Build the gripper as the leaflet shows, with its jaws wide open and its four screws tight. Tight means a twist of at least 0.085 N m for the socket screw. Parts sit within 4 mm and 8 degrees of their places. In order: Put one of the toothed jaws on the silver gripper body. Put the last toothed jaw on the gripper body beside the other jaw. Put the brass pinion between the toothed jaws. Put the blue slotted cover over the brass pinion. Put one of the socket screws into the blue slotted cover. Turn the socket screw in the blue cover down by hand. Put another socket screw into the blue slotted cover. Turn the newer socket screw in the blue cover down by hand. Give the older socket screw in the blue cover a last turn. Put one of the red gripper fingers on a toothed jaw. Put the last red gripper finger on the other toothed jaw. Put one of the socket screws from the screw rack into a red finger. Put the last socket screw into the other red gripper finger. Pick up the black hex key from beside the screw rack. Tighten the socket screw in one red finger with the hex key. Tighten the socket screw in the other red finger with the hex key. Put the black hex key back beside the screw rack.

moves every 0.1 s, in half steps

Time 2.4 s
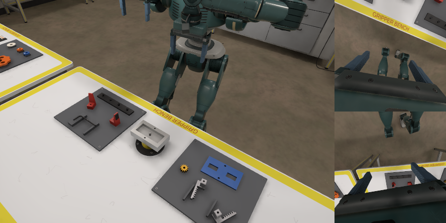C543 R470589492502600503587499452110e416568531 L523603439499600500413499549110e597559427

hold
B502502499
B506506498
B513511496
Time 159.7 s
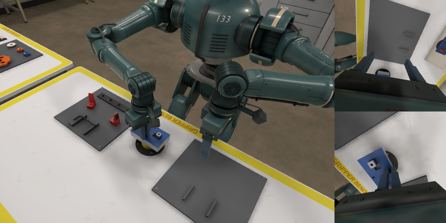C543 R486646375501600496424499435009e445589438 L535619347500600498440498420085e611572347

R500500500500570500500
R500500500498570500500
R500500500498570500500
R500500500500570500500
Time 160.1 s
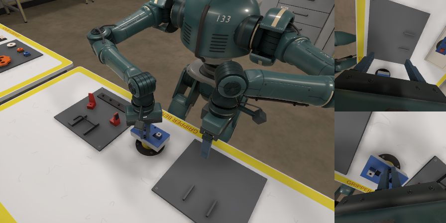C543 R486646375499600495401498488009e445591439 L535619347500600498440498420085e611572347

R500500500500570500500
R500500500498570500500
R500500500498568500500
R500500500500570500500
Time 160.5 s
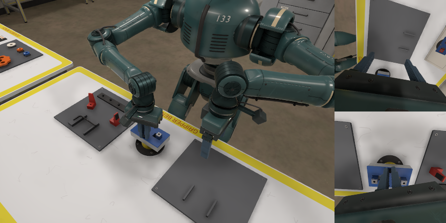C543 R486646375497600496408498538009e446592439 L535619347500600498440498420085e611572347

R500500500500556500500
hold
R500500500500506500500
hold
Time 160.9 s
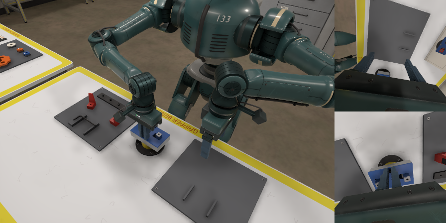C543 R486646375496600497420498560009e446593439 L535619347500600498440498420085e611572347

hold
R500500500500500500507
hold
hold
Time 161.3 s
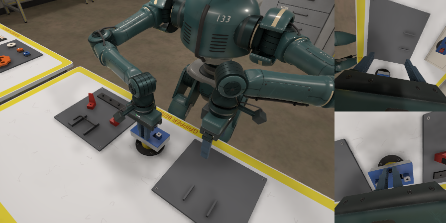C543 R486646375496600497420498560013e446593439 L535619347500600498440498420085e611572347

hold
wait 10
R500492500500500500510
R500482500
R498472502498496500500
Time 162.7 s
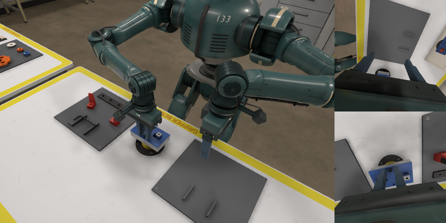C543 R486645375496600497420498560023e446592438 L535619347500600498440498420085e611572347

R499468506500490500500
R498474510500482500500
R498482514500476500500
R498490516500472500500
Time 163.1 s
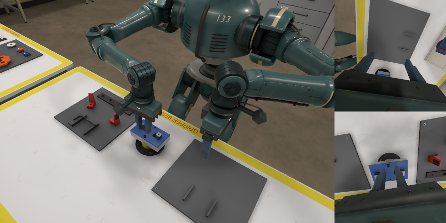C543 R486639378496600496413499550026e444589440 L535620347500600498440498420085e611572347

R499494518500470500500
R499498518502468500500
R499500518502468500500
R499502518500468500500
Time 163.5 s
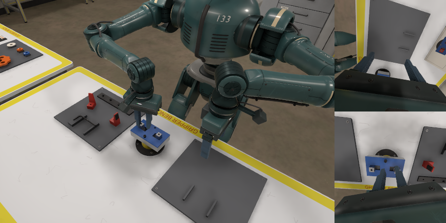C543 R485638381497600496405498531026e442589442 L535619347500600498440498420085e611572347

R499500518500468500500
R498500516500468500500
R498500516500468500500
R499500518502468500500
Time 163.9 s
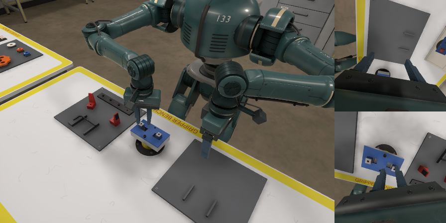C543 R485638385498600495400498504026e439588445 L535619347500600498441498420085e611572347

R499500520502468500500
R499500518500468500500
R501498518500468500500
R498498516500470500500
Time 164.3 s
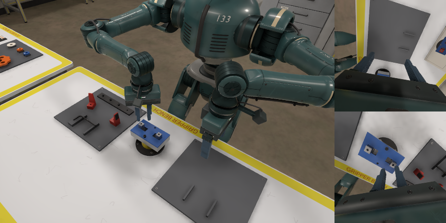C543 R485638389499600495402498480026e437588448 L535619347500600498440498420085e611572347

R499500518500470500500
R499500518500468500500
R497500519502468500500
R497498519502468500500
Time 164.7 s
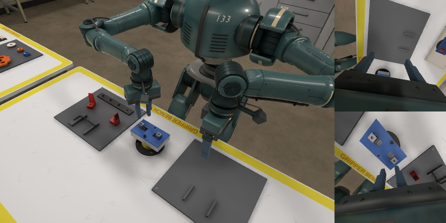C543 R484638393500600495408498461026e436588451 L535619347500600498440498420085e611572347

R497498519500468500500
R497498519500468500500
R499500518500468500500
R498500516502468500500
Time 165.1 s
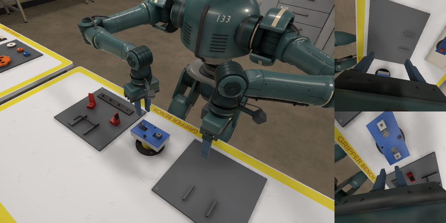C543 R483638397502600496422498437026e434587454 L535619347500600498440498420085e611572347

R498500516502468500500
R498500516500472500500
R498500514500476500500
R499500510500484500500
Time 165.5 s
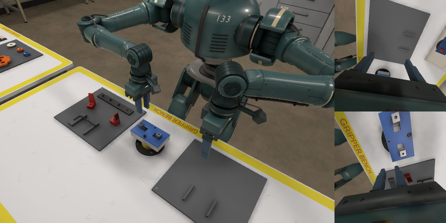C543 R483638401502600496437499422026e432587456 L535619347500600498440498420085e611572347

R501500506500490500500
hold
hold
hold
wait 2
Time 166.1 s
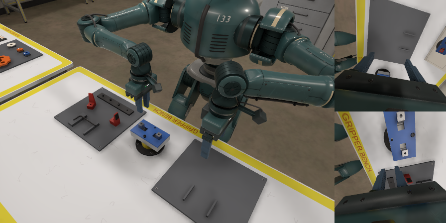C543 R483638401503600497441499419026e432587457 L535619347500600498441498420085e611572347

R495502505
R488502512
R476500526
R467500535
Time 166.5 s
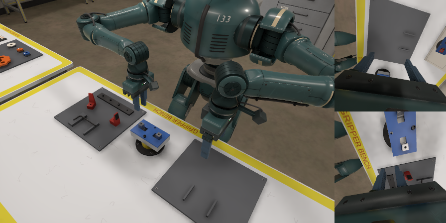C543 R479638405503600496441499419026e430587461 L535620347500600498440498420085e611572347

R458498543
R454498547
R451500552
R447502554
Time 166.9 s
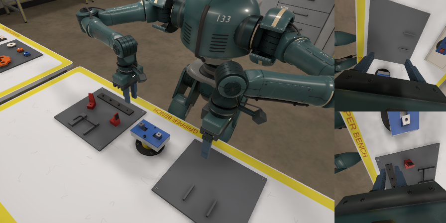C543 R469638415503600496441499419026e426586475 L535619347500600498440498420085e611572347

R451508550
R454516547
R458528543
R459536538
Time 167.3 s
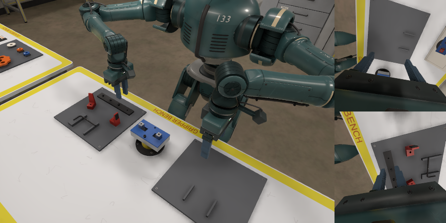C543 R460641424503600496441499419026e424586491 L535619347500600498441498420085e611572347

R464546532
R473554522
R482556515
R489550508
